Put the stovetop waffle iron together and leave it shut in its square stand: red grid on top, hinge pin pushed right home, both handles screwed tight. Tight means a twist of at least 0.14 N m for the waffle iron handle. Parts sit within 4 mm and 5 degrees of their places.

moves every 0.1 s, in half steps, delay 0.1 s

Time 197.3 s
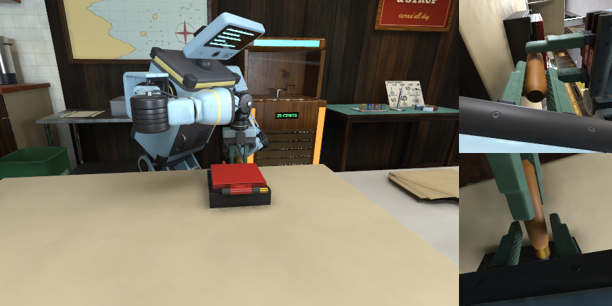C519 R507583469500600500599500510038e447528421 L507580475509499400465406497026e540598594

L500498500500500500497
hold
L500498500500500500497
hold
hold
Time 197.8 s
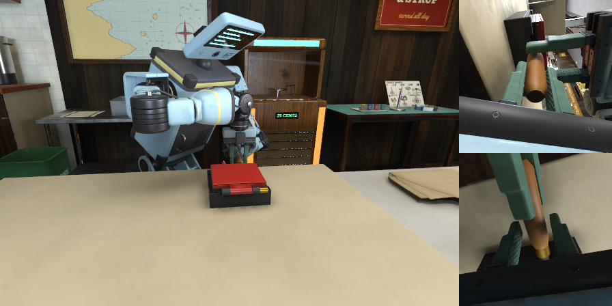C519 R507583469500600500599500510038e447528421 L507580475510500400465406497024e540598594

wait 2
L500498500499500487500
L500498500504500456500
L500498500507500432500
L500500500507500424500
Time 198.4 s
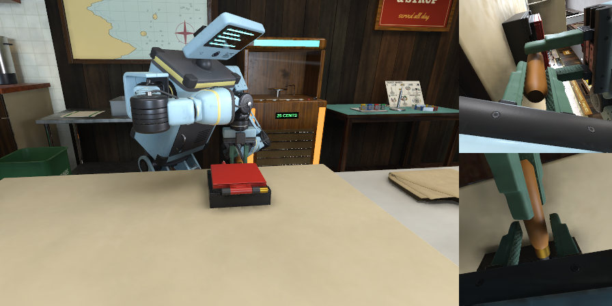C519 R507583469500600500599500510038e447528421 L507580475510500400452413495024e543596592

L499500499506500422500
L500498500506502422500
L500498500507502424500
L500498500507500424500
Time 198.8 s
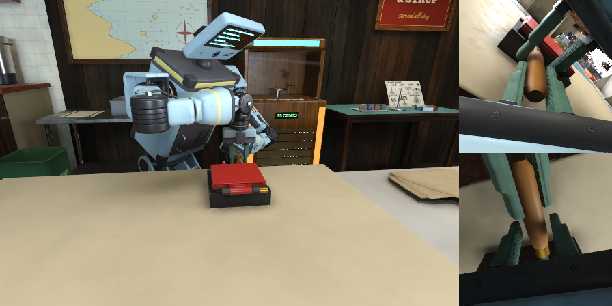C519 R507583469500600500599500510038e447528421 L507580475510501401411455491024e552588587

L500498500507500424500
L500498500507502424500
L500498500506502422500
L499498499506502422500
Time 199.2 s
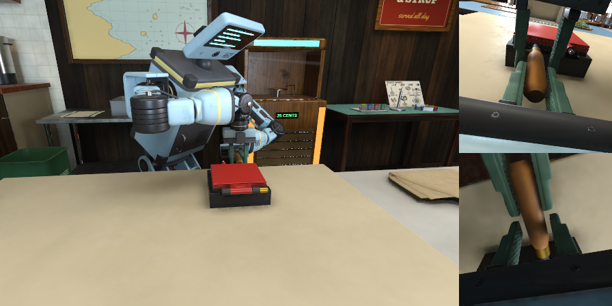C519 R507583469500600500599500510038e447528421 L507580474511501401401512490024e559579581

L499498499509500423500
L500498500509500423500
L500500500507502424500
L500500500507502424500
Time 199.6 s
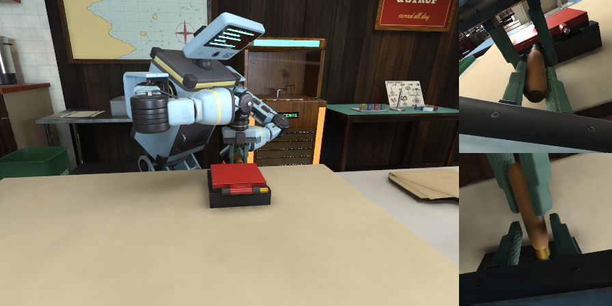C519 R507583469500600500599500510038e447528421 L507580474511501401421561492024e563570574

L500498500509500423500
L500498500509500423500
L500498500509500428500
L500500500507500438500
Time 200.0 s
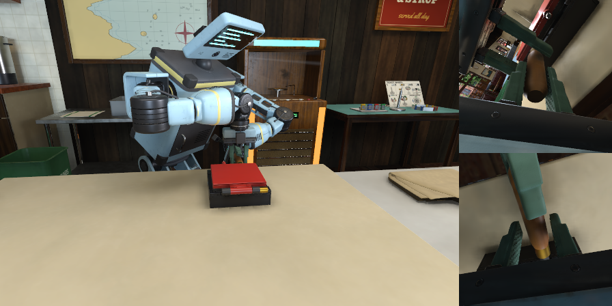C519 R507583469500600500599500510038e447528421 L507580474512501401476597498024e565560567

L499500501506502449500
L499498501505502461500
L499498501503500470500
L500498500503500473500
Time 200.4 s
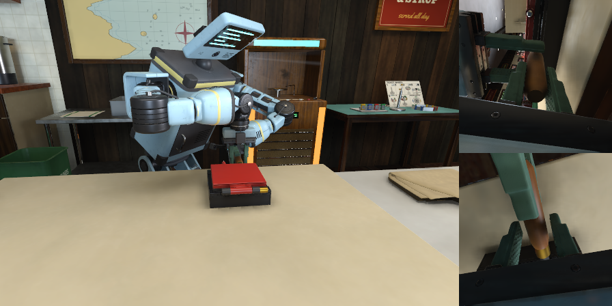C519 R507583469500600500599500510038e447528421 L507580474511500401516599502024e565552561

L500500500503500473500
L500500500503500482500
hold
hold
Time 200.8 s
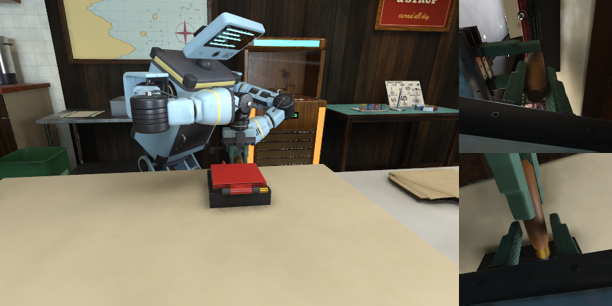C519 R507583469500600500599500510038e447528421 L507580474512500401534594504024e563543554

L500500500500500500514
hold
hold
hold
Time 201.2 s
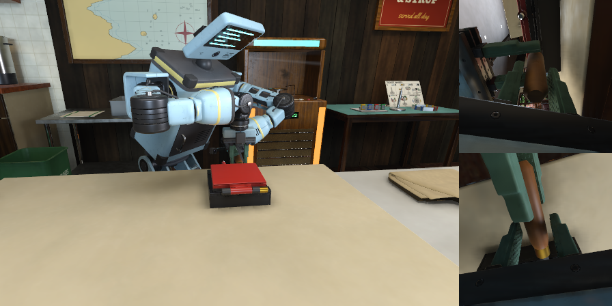C519 R507583469500600500599500510038e447528421 L507580474512500401534594504038e563543554

hold
hold
L500500500499500508500
L500500500494500545500
L500500500492500582500
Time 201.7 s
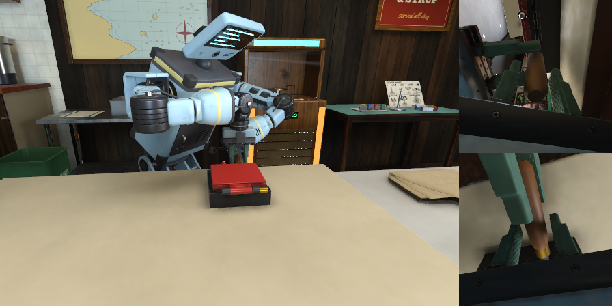C519 R507583469500600500599500510038e447528421 L507580474512500401527596503038e563543554

L501502501492500593500
L501500501490500592500
L501500501490500589500
L500500500489500587500
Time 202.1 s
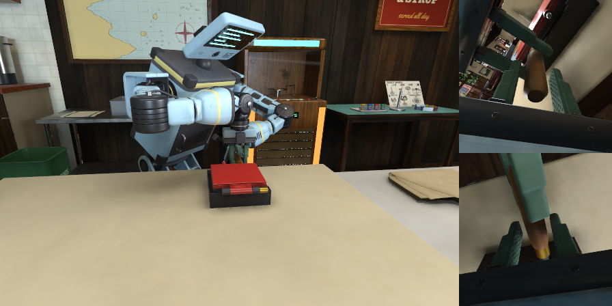C519 R507583469500600500599500510038e447528421 L507580474512501401459591497038e565557564

L500502500490500589500
L500502500490500589500
L499498501489500587500
L500500500491500586500
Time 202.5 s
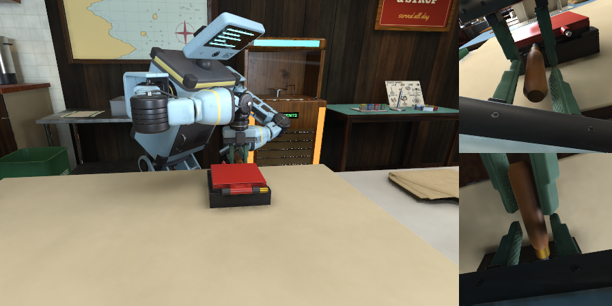C519 R507583469500600500599500510038e447528421 L507580474511501401411544491038e563570574

L500500500491500583500
L500500500492500582500
L500500500491500580500
L499500501491500580500
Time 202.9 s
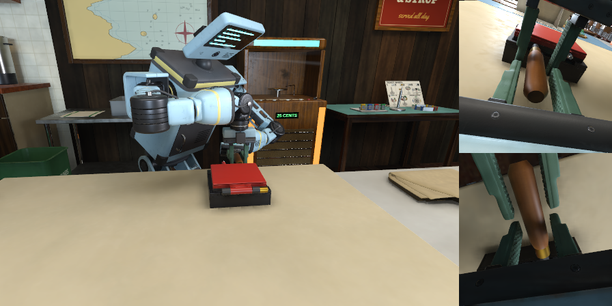C519 R507583469500600500599500510038e447528421 L507580474510501401402481490038e557581582

L500500500491500577500
L500500500493500576500
L500500500493500576500
L499498501491500577500
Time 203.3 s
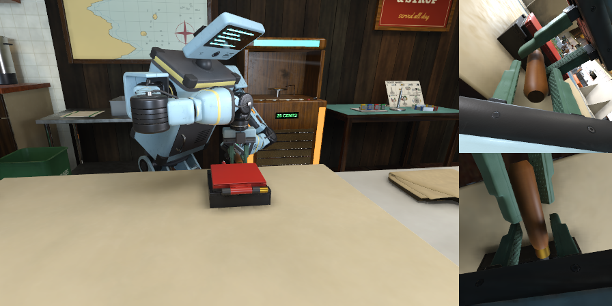C519 R507583469500600500599500510038e447528421 L507580474509501400430429493038e549591589

L500500500491500572500
L500500500496500544500
hold
hold
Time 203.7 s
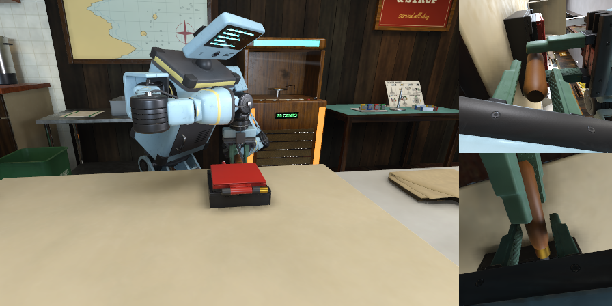C519 R507583469500600500599500510038e447528421 L507580474509500400466406497038e540598594

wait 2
L500500500500500500497
hold
L500500500500500500497
hold
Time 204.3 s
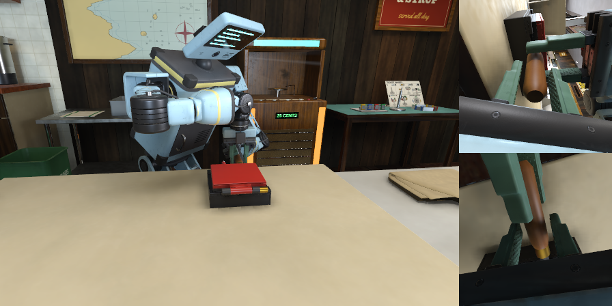C519 R507583469500600500599500510038e447528421 L507580474509500400466406497035e540598594

L500500500500500500497
hold
L500500500500500500497
hold
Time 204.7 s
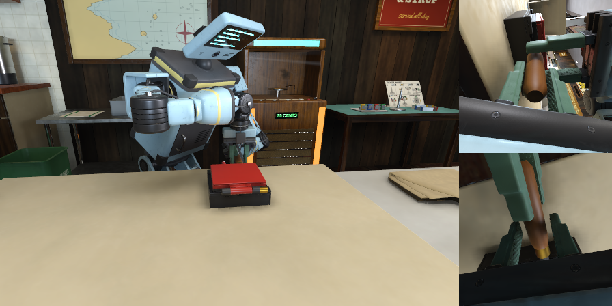C519 R507583469500600500599500510038e447528421 L507580474509500400466406497029e540598594

L500500500500500500497
hold
L500498500500500500497
hold
hold
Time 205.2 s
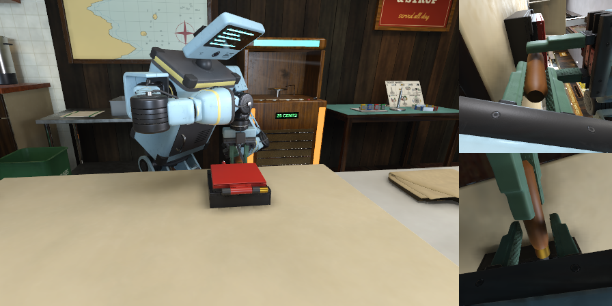C519 R507583469500600500599500510038e447528421 L507580475509500400466406496024e540598594

hold
L500500500499500499497
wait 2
L500498500499500496500
L500498500503500468500
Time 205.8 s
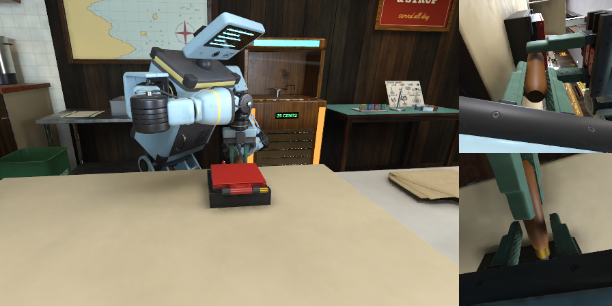C519 R507583469500600500599500510038e447528421 L507580475509500400465406496024e540598594

L500498500505500437500
L500500500506500425500
L500500500507500424500
L500500500507500424500
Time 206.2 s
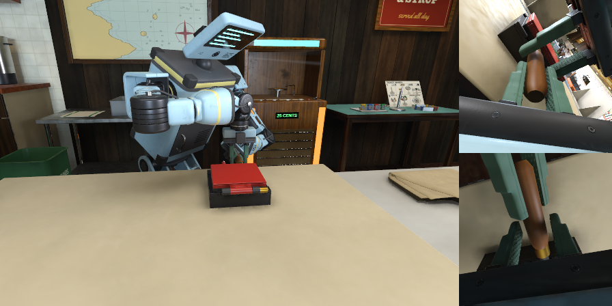C519 R507583469500600500599500510038e447528421 L507580475510501400427432492024e547593590

L500500500506502422500
L500500500506502422500
L500500500507500424500
L500500500507502424500
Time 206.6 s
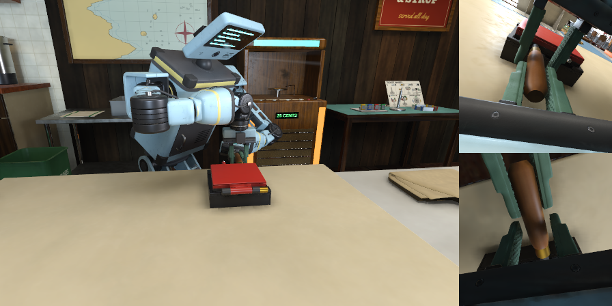C519 R507583469500600500599500510038e447528421 L507580474510501401402486489024e555584584

L500500500507502424500
L500500500507500424500
L500500500509502423500
L500500500509502423500
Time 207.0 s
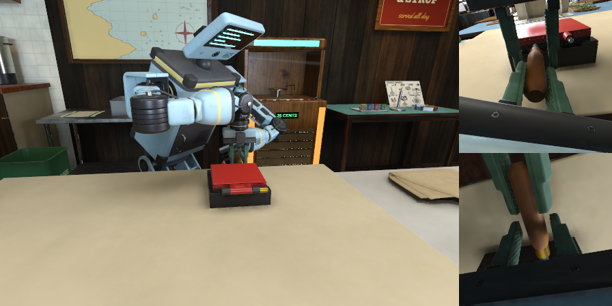C519 R507583469500600500599500510038e447528421 L507580474511501401408537490024e560576578

L500500500507502424500
L500500500507502424500
L500500500509500423500
L500500500509500423500
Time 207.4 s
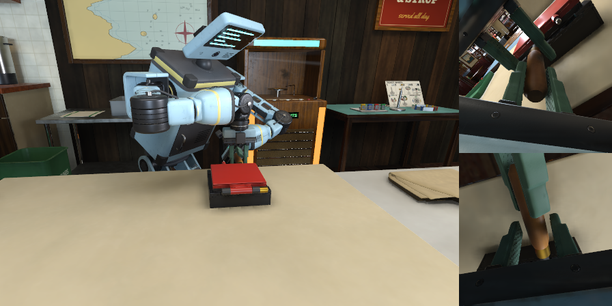C519 R507583469500600500599500510038e447528421 L507580474512501401451587495024e564566571

L500500500509502425500
L500500500507502435500
L500500500506500447500
L500500500505500458500
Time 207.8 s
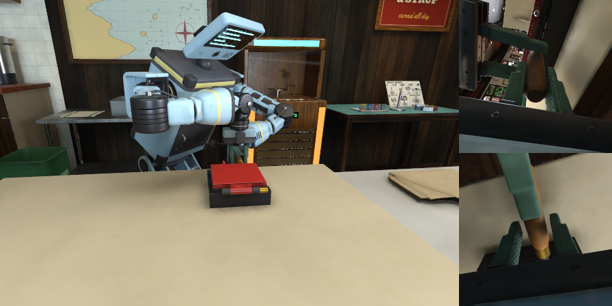C519 R507583469500600500599500510038e447528421 L507580474512500401502600500024e565556564

L500500500503500468500
L500500500503500473500
L500500500503502473500
L500500500503500479500
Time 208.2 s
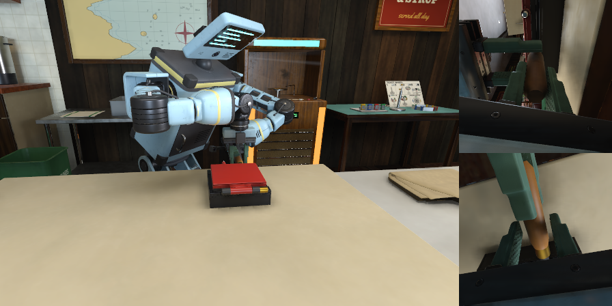C519 R507583469500600500599500510038e447528421 L507580474512500401527596503024e565550559

L500500500501500489500
hold
hold
hold
L500500500500500500514
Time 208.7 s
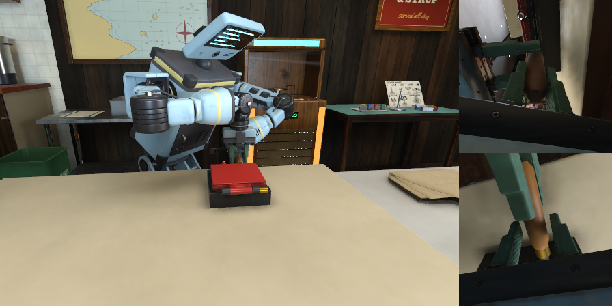C519 R507583469500600500599500510038e447528421 L507580474512500401534594504024e563543554

hold
hold
hold
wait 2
L500500500498500515500
